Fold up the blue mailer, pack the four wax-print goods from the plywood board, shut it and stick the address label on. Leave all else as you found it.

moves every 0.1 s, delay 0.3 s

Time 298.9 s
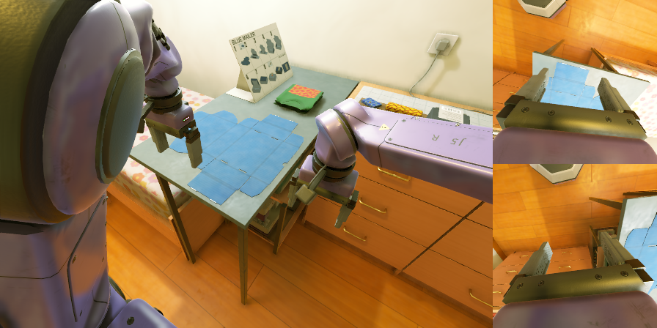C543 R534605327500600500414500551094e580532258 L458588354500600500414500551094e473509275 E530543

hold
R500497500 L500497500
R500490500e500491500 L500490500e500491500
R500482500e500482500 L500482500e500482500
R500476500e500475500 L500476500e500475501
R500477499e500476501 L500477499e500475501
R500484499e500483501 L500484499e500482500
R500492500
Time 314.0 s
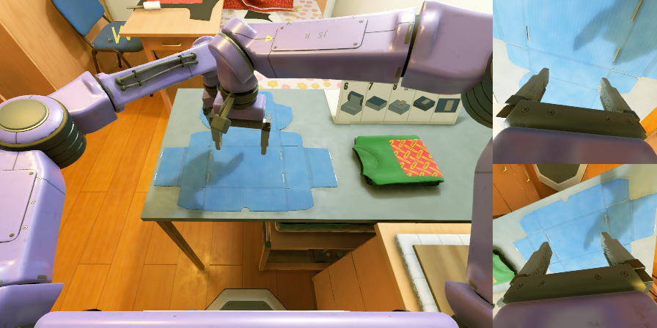C554 R496604338501600491402503517094e566532301 L487623375520598499402520500094e420563312 E500555

R540533557518518504500e529517500
R526529565525512506500e519513500
R515522568530508507500e514510500
R509515569532505509500e511509500
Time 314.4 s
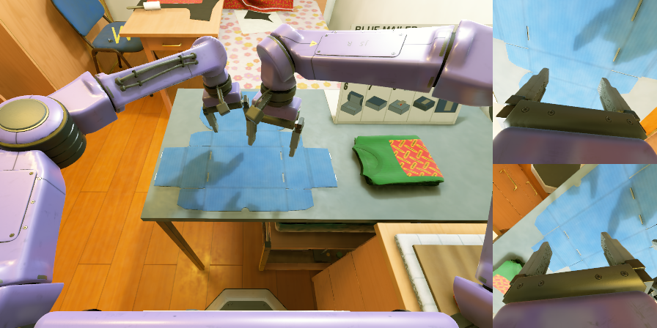C554 R514610345499599485409505541094e579538302 L487623375520598499402520500094e420563313 E500555

R505509568533504511500e511509500
R503504567533502513500e511510500
R501500563532500515500e512510499
R498495557532497517500e512510499
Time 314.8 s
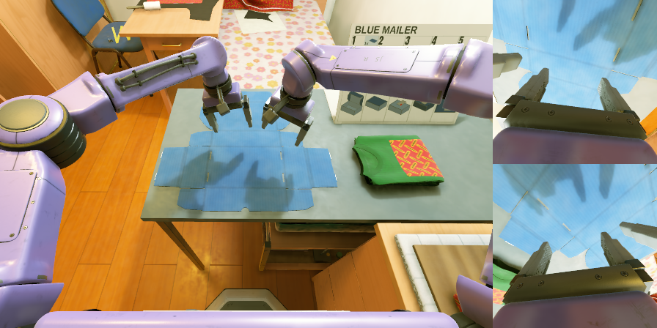C554 R522619366492599515415485551094e584542302 L487623375520598499402520500094e420563312 E500555

R495490549530495519500e512509498
R491487540529491521500e512510498
R489485529527488522500e512510498
R487485518524485523500e513512498
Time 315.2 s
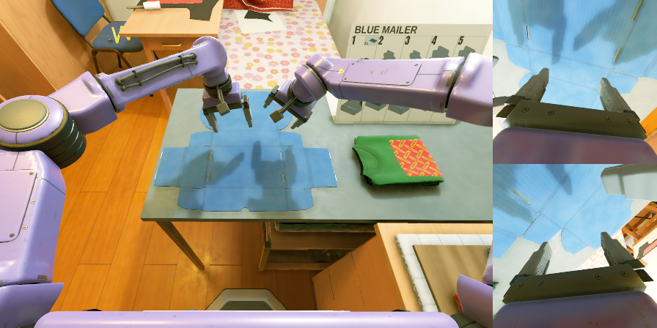C554 R523620389476583551421453539094e589546302 L487623375520598499402520500094e420563312 E500555

R484485505521481523500e512511498 L500500500
R484487492517478522500e512512498
R482487479514474522500e512512497
R478487465510469521500e511513498
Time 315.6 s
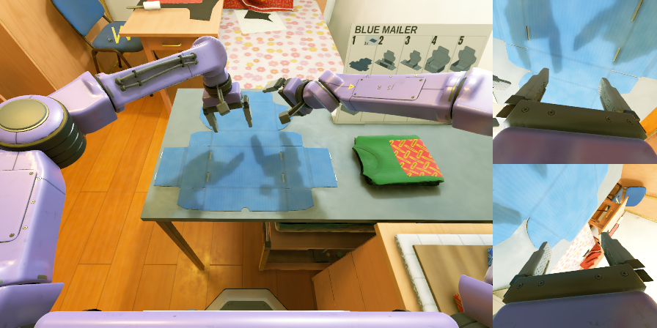C554 R520616398455560566431430517094e592548301 L487623375520598499402520500094e420563312 E500555

R471484451505463519500e509514499
R465482441500459514500e504511501
R464484437495458506500e500510503
R470492438491460497500e496506504
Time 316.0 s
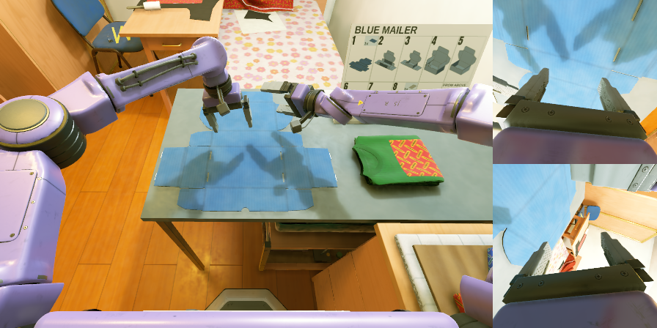C554 R514612392423532555452413484094e596553300 L487623375520598499402520500094e420563312 E500555

R481501443489464489500e495506505
R494511450488469481500e495506505
R507519459488474474500e495506505
R518525469489480469500e494504505
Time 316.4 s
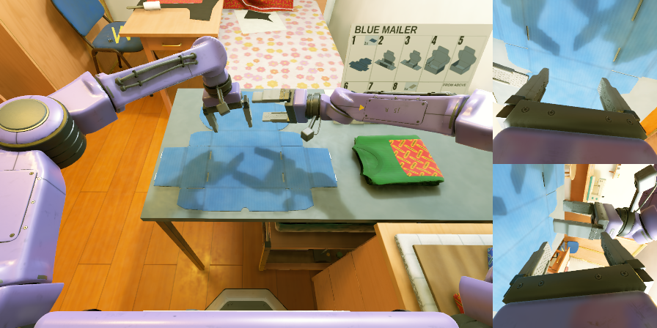C554 R503607373405528515469409472094e596556301 L487623375520598499402520500094e420563312 E500555

R528528480490486465500e494505505
R536528490492492463500e495504504
R542526500495497462500e495504504
R546523508498502462500e496503503
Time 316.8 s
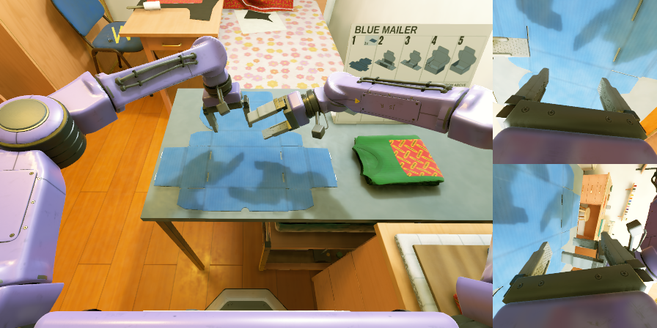C554 R505613360416552485453416473094e595557302 L487623375520598499402520500094e420563312 E500555

R548518515501506463500e497505503
R548514520503509465500e496503503
R547509523505511467500e496503503
R544504524506512470500e496501502
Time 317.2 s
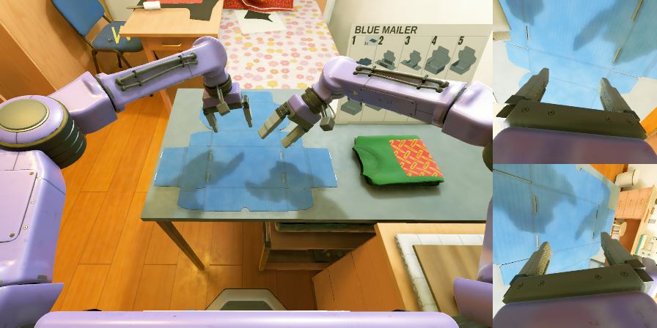C554 R517621359440577478427436475094e594559303 L487623375520598499402520500094e420563312 E500555

R541500523507513473500e497504503
R537497522507513477500e497501502
R532496520507512481500e498501501
R527495517507510484500e498502502
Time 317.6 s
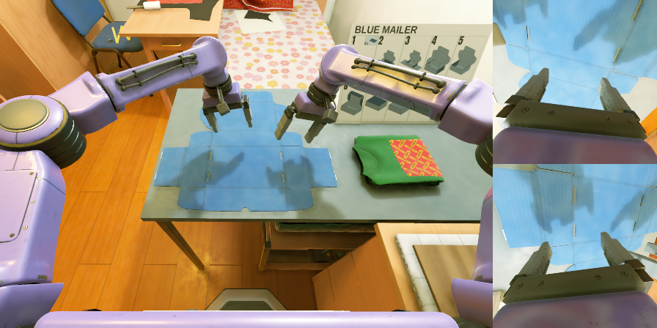C554 R532625365470594486407468483094e594560304 L487623375520598499402520500094e420563312 E500555

R521495514506508487500e499501500
R515496510505506491500e499501501
R509497506503504494500e499499500
Re499501501
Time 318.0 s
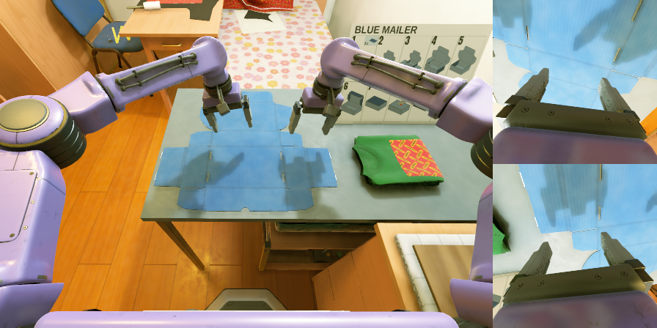C554 R544624373493600496400493496094e593561304 L487623375520598499402520500094e420563312 E500555

hold
hold
R500500500
hold
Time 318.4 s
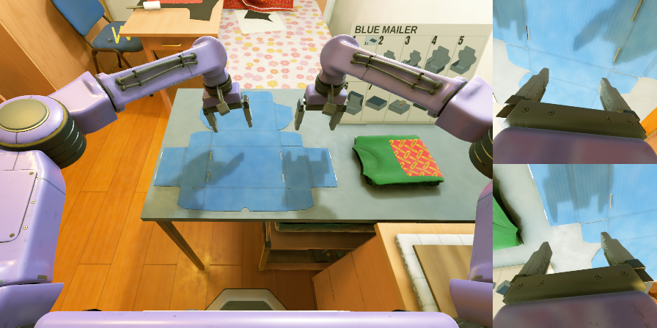C554 R548623375500600500400500500094e593561304 L487623375520598499402520500094e420563312 E500555

R500500500500500500460 L500500500500500500460
R500506502500500500460 L500506502501500500460
R500515505500499500460 L500515505501500499460
R500523508500499500460 L500523508500500499460
R500527510500500500460 L500528510500500500460
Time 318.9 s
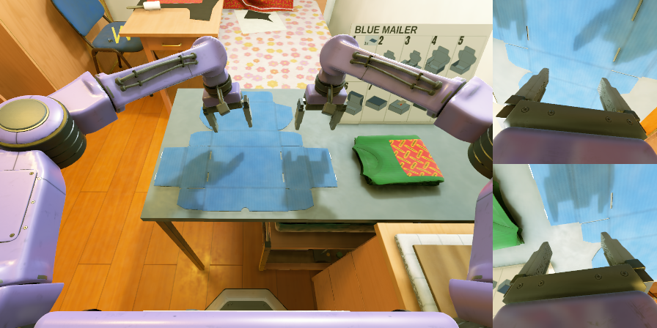C554 R548623375500600500400500500087e593561304 L487623375520598499402520500087e420563312 E500555

R500529510501500500478 L500529511500500500482
R500529511 L500529510
R500523508 L500523508
R500514505 L500514505
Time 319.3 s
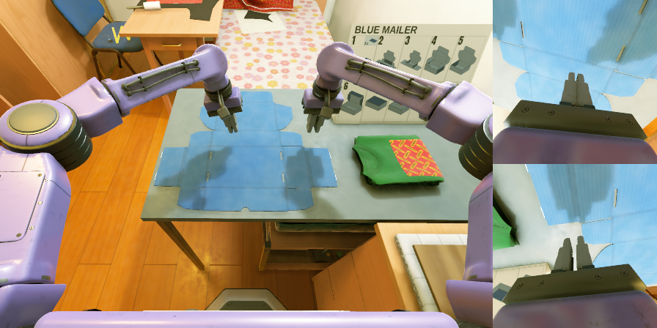C554 R548630377500600500400500500000e590565306 L487630377521598499402521500000e423568313 E500555

hold
hold
R500500500
hold
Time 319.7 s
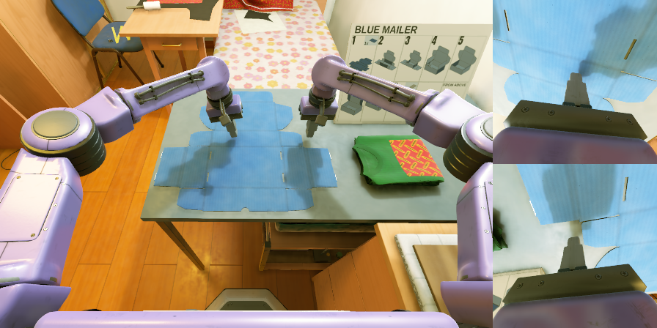C554 R548637380500600500400500499000e588567307 L487637379521598499402521500000e425571314 E500555

R500502500 L500502500e498504499
R499509498 L499509499500501500500e498508500
R498516497500501500500e501509500 L499516498
R499519497e500510501 L499518498
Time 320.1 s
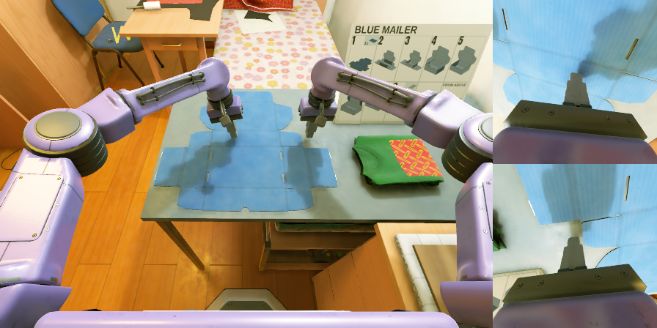C554 R548637380500600501400500499000e588567308 L487637380521598500402521500000e425571314 E500555

R499517498e500511501 L499516499
R499511499e499506501 L500510500
R497504500
R494502501
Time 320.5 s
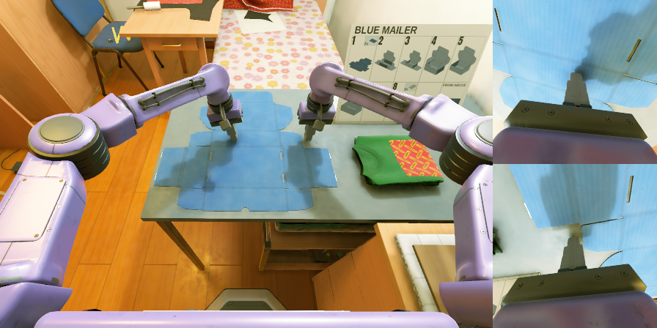C554 R547641379500600501400500500000e588570308 L487641379521598499402521501000e425574314 E500555

R490501501
hold
R493500501
R496495501
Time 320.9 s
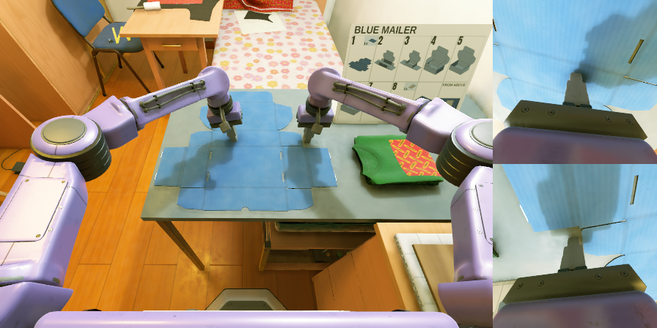C554 R546643380500600501400500500000e587571309 L487642380521598500402521501000e425574315 E500555

R495489501 L500505500
R493482501
R490478500
R486475500
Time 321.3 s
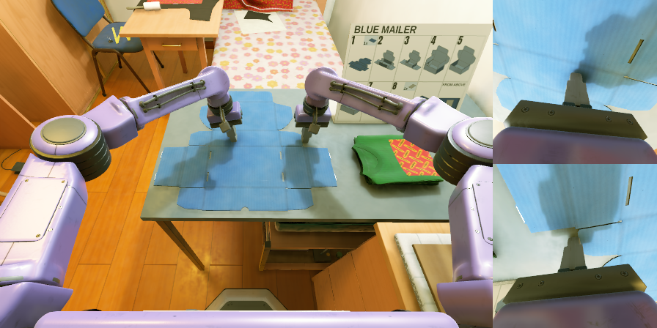C554 R545643379501600501400501500000e586570309 L487642380520598500402520501000e425574314 E500555

R486476501e496492501
R498487501
R511503501
R516521501
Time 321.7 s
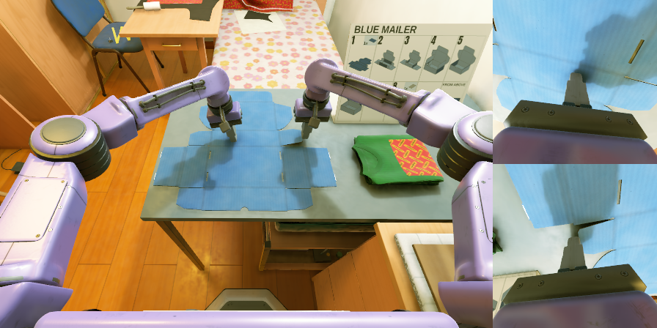C554 R544637379501600501400501500000e586567309 L487642380520598500402520501000e425574314 E500555

R514531501
R507527500
hold
hold
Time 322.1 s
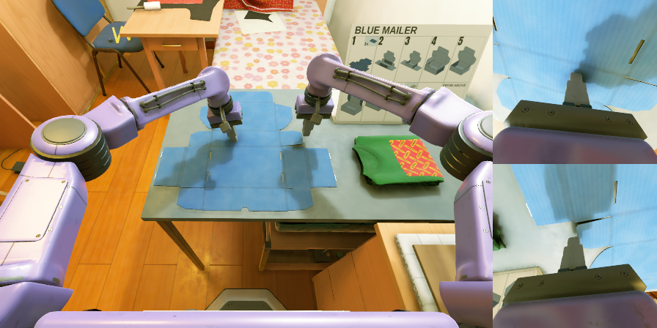C554 R546637379500600501400500500000e588568308 L487643380521598500402521501000e425574314 E500555

R500502501
hold
hold
R497501501499500503500
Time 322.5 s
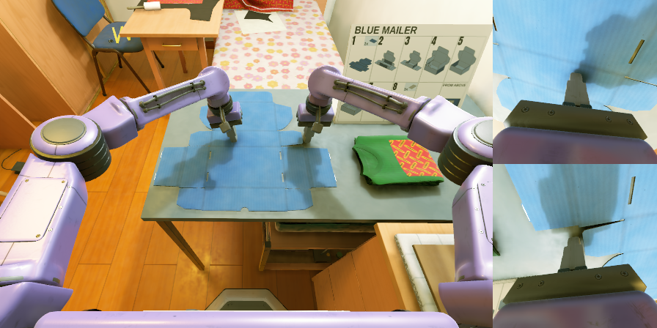C554 R547642379500600501400500500000e588570308 L487643380521598500402521501000e425574314 E500555

R492502501499500507500
R490500501500500515500e512510495
R490495501500500525500e523515489
R491490501500500534500e530519483
R489485501500500539500e530522481
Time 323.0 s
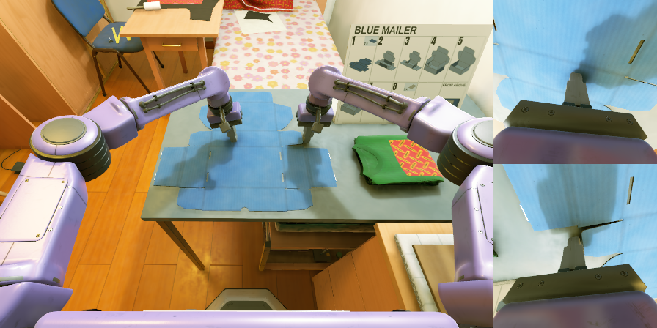C554 R545643379496600500400496500000e589571308 L487643380521598500402521501000e425574314 E500555

R487483501500500532500
R483482501501500520500
R479480501
R475480501500500503500
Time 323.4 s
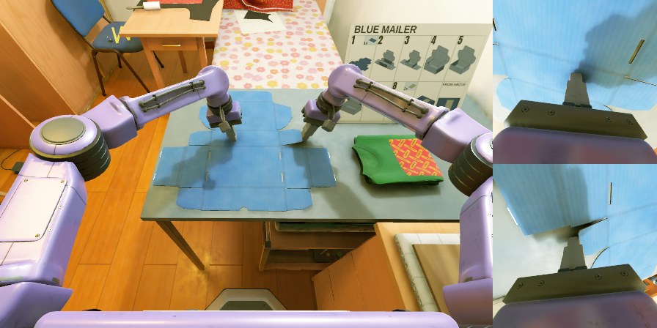C554 R542639379461592500408461500000e598577303 L486642380520598500402520501000e424574314 E500555

R472481501
R470485501
R468490501
R467496501e484499509
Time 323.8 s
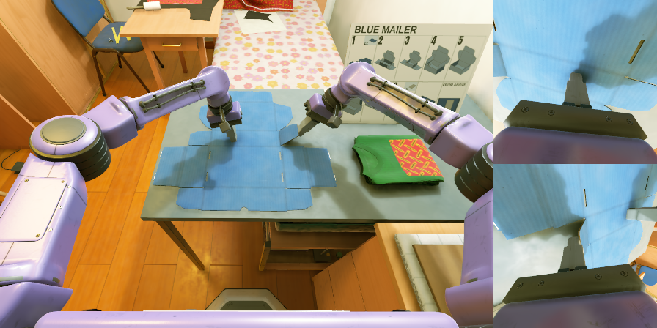C554 R536632379450587501413450500000e597575303 L487642380521598500402521501000e425574314 E500555

R467502501e484503508
R467508501
R470515501
R473519501
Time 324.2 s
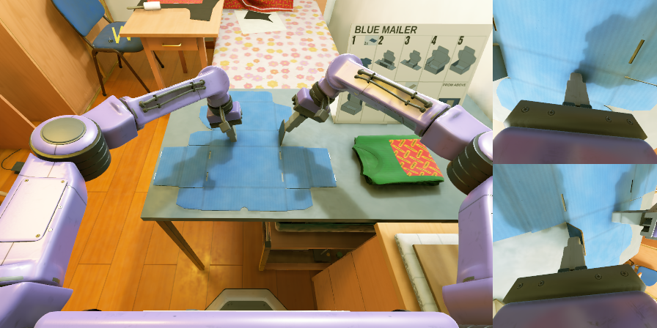C554 R527629379450587501413450500000e594574305 L487642380521598500402521501000e425574314 E500555

R479522501
R484521501
R490518501
R493516501
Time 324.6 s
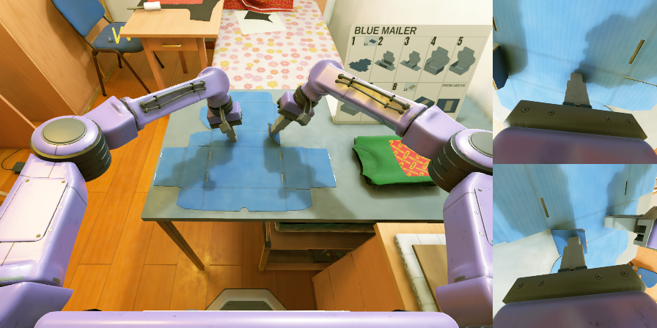C554 R517633380450587501413450500000e588576308 L487643380521598500402521501000e425574314 E500555

R496512501
R498509501
R498498500500500498500
R497486500500500494500e494489504
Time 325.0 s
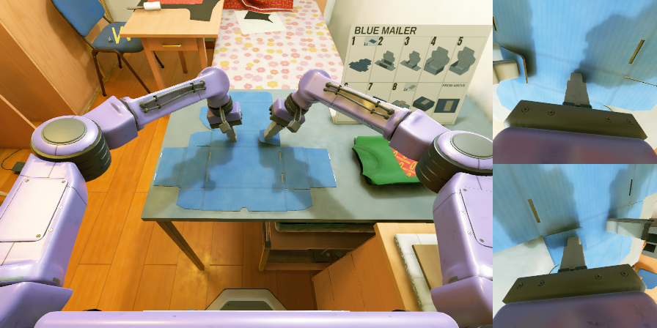C554 R513640380450587501413450500000e584579310 L487643380521598500402521501000e425574314 E500555

R493472500500500487500e486478507 L501499500
R489462501500500480500 L501488500
R486464501500500477500 L484479500500500502500
R486474500500500476500 L457471500500500506500
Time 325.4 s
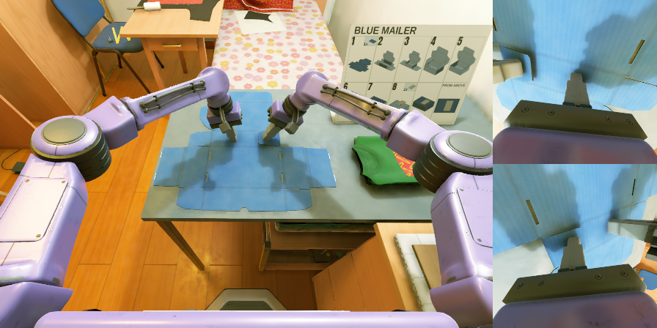C554 R512638379453588501412453500000e583576310 L487643380521598500402521501000e425574314 E500555

R490491499500500481500 L431474500501500509500e461479491
R496509500500500487500 L417482500500500511500e456485487
R502523501 L413497501500500512500e458493486
R505531501500500497500 L415511501499500513500e465499487
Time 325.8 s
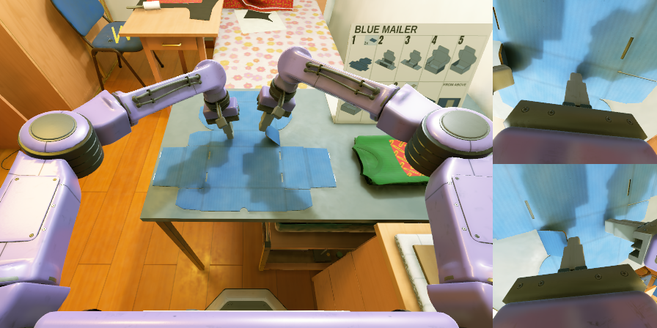C554 R508628379472596500404472500000e574568312 L482637379518598500402518501000e421571313 E500555

R505527500 L432516501499500511500e476503491
R504517499500500499500 L458512500
L481506500
R501502500
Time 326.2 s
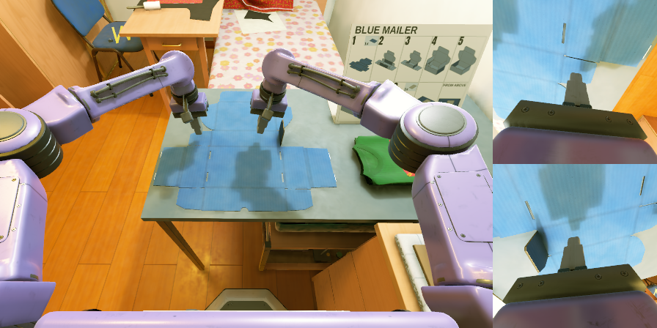C554 R508633379483599500401483500000e568568314 L456635380506600501400506501000e408567309 E500555

hold
hold
R500508500 L499508499
R500516500 L499516499
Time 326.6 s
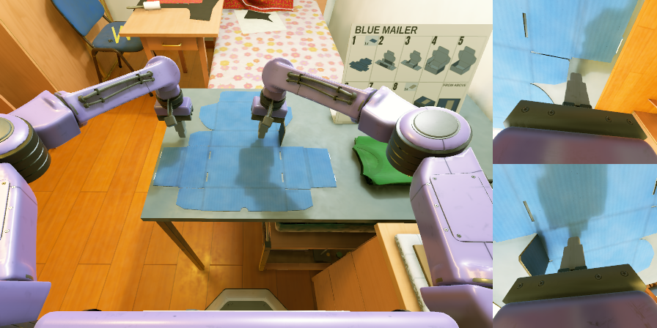C554 R509637379484599500401484500000e568570314 L445638380500600500400500501000e405568308 E500555

R500520500 L499520499
R500518500 L500518500
R500511500 L501511500
L503505500
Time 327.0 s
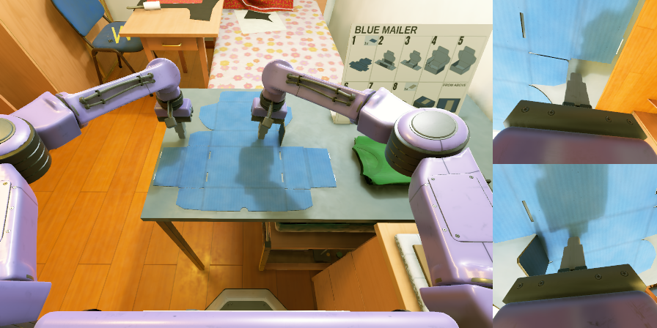C554 R509640379484599500401484500000e567572314 L445641380500600500400500501000e405569308 E500555

L507502500
L510501500
L510501500
hold
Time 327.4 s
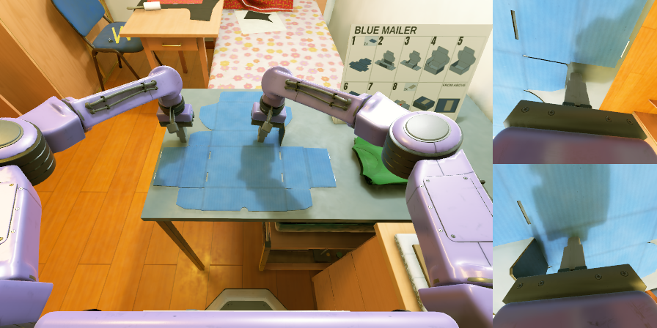C554 R509643380484599501401484500000e567572314 L445644380500600500400500501000e405570309 E500555

L504496501
L504490500
L506483501e499495499
L509477501
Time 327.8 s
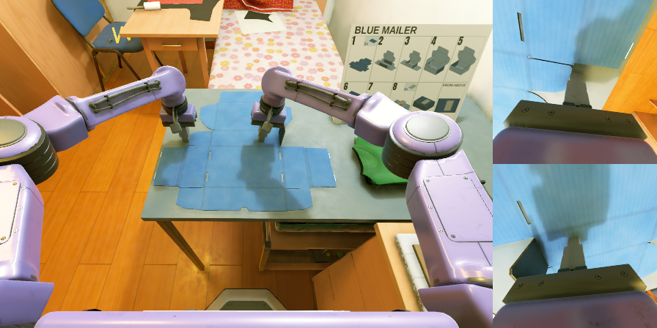C554 R509643380484599501401484500000e567572314 L447644380500600500400500501000e407570309 E500555

L513475501
L514475501
L504486501
L490501501
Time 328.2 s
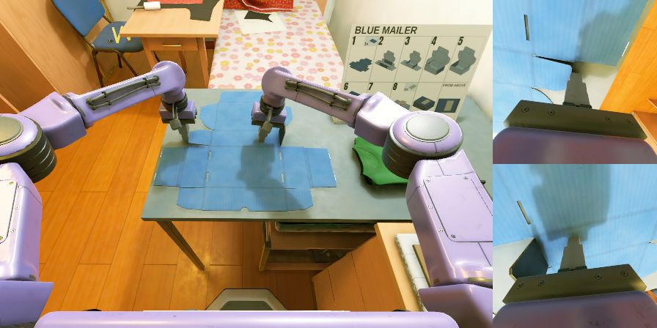C554 R509643380485599501401485500000e567572314 L448638380499600500400499501000e407567309 E500555

L484520501
L486531501e492516497
L493528501
hold
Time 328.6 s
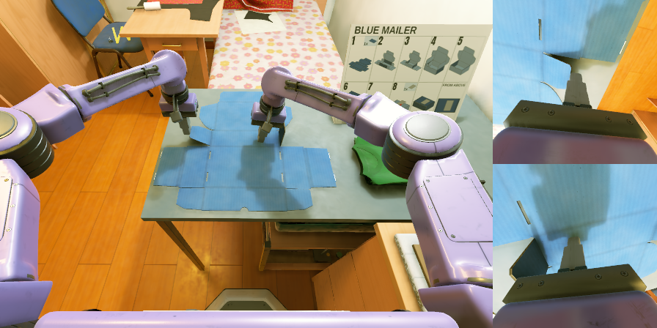C554 R508643380484599501401484500000e567572314 L448635380500600500400500501000e406566309 E500555

L499507501
hold
hold
hold
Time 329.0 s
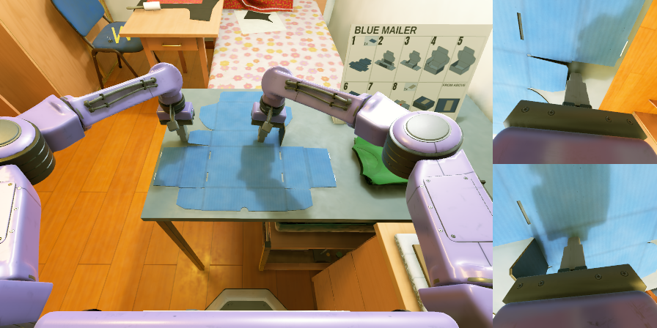C554 R509643380484599500401484500000e567572314 L446642380500600500400500501000e405570309 E500555

hold
hold
L500501502
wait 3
L505502500500500496500
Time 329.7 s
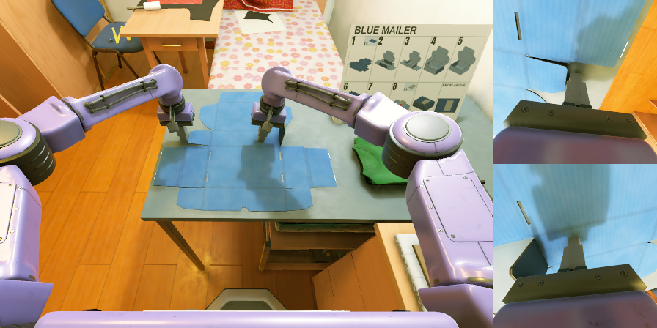C554 R509643380484599501401484500000e567572314 L445643380500600500400500501000e405570309 E500555

L509502500500500491500
L510499500500501481500
L509493501500501471500
L509488501500500464500e471521484
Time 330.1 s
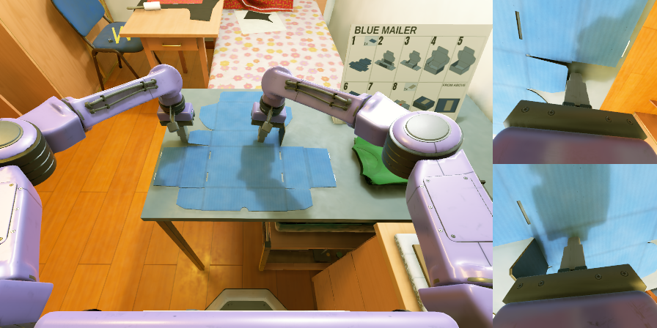C554 R509643380484599501401484500000e567572314 L447643380504600500400504501000e405571308 E500555

R500506499500500500500 L511484501500500463500
L514482501500500473500
L518481501500500484500
L523480501
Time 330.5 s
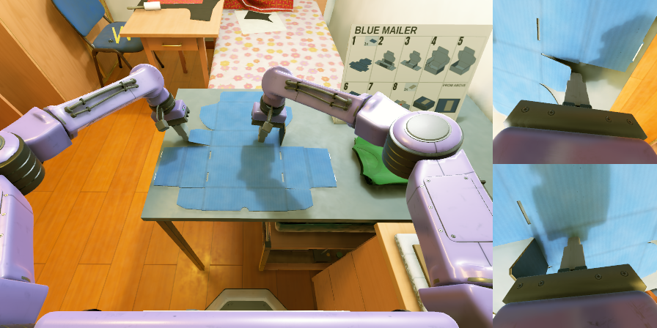C554 R509642380485599501401485500000e568572314 L450640380538593499407538501000e397576304 E500555

L527481500
L529483500
L530487500
L532492500
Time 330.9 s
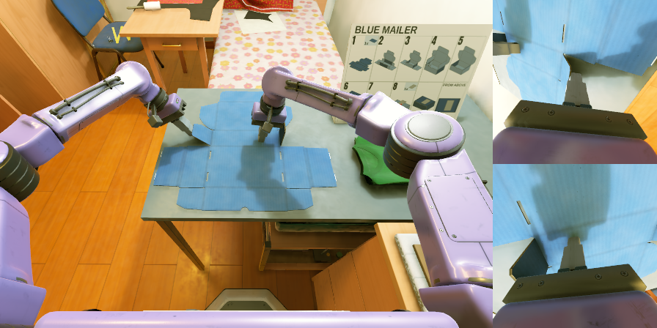C554 R509642380485599501401485500000e568572314 L455634380550587500413550501000e395577303 E500555

Re500502500 L534497501e516500509
L534504501
L532510501
L529516500
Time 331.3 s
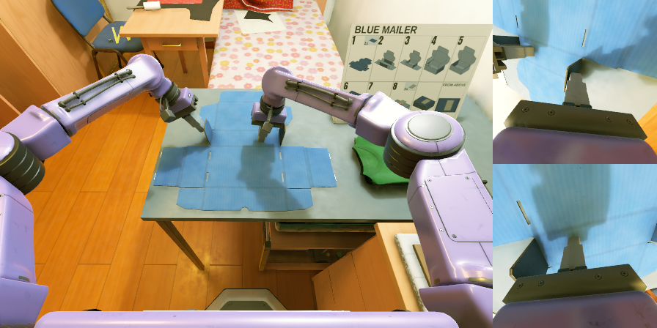C554 R509642380484599501401484500000e568572314 L465630380550587500413550501000e399574305 E500555

L525520500
L519521500
L514520500
L510517501
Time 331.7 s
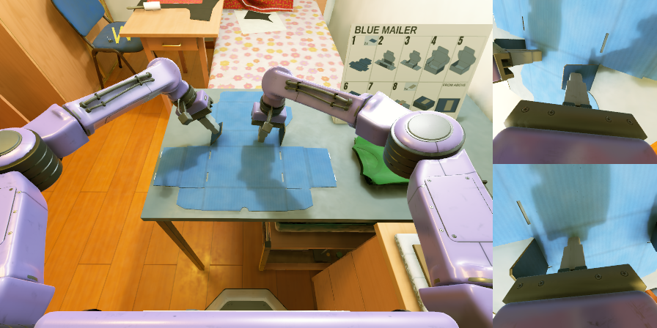C554 R509643380484599501401484500000e567572314 L476634380550587499413550501000e405576309 E500555

L506514501
L504510501
L502505501500500501500
L502493500500500504500e504497503
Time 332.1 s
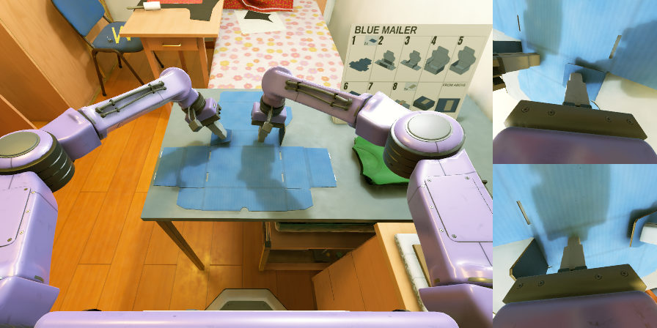C554 R509643380484599501401484500000e568572314 L479639380550587499413550501000e408578310 E500555

R500504500 L504481500500500509500
R500495499 L509468501500500515500
R501485495e507492499 L512462497500500520500
R507478475500500498500e528483494 L511470479500500518500
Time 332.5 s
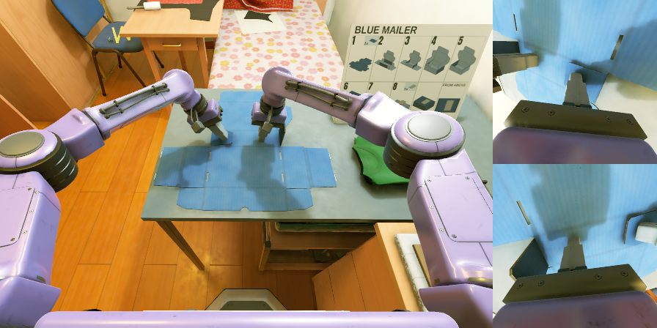C554 R509642380484599501401484500000e568572314 L480639380548588499412548501000e409578310 E500555

R515474452500500497500e546474488 L508481456500500513500e486472493
R525479434500500495500e558470481 L504493439e469479487
R533483427499500495500e561472475 L503498431500500504500e465483484
R543490428499500494500e561477470 L503500429500500503500e469484483
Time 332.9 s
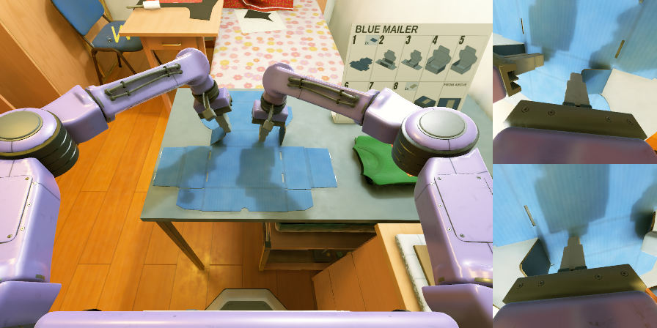C554 R510637373486599501401486500000e574567312 L483629374529596499404529501000e412566310 E500555

R551495432499500494500e560484464 L504502429499500503500e472485484
R557499434498500494500e559489459 L505505429499500503500e478488486
R559502435498500494500e557495455 L504511430499500503500e482492488
R559510436498500494500e553502452 L503522435499500503500e488498493
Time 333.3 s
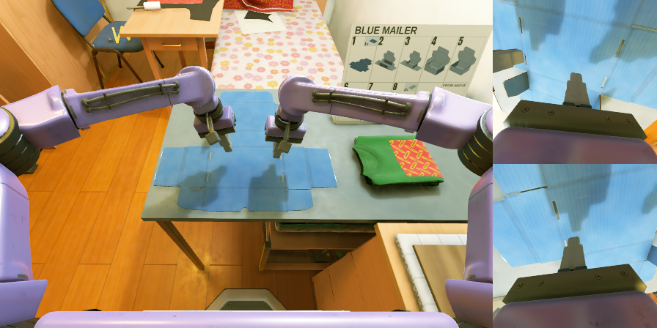C554 R521633354491600502400491500000e590561306 L485628355525597501403525501000e405562307 E500555

R555516442499500494500e547509453 L503531443499500503500e494504497
R539515459 L503527461
R522510477
hold
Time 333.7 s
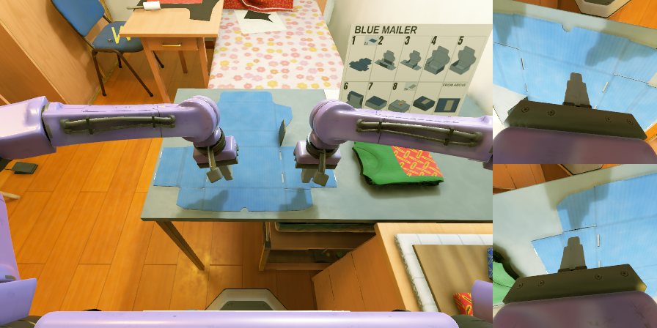C554 R542635331498600501400498500000e612559289 L486634332522598501402522501000e397559303 E500555

hold
hold
L500500499
R500504500 L500504499
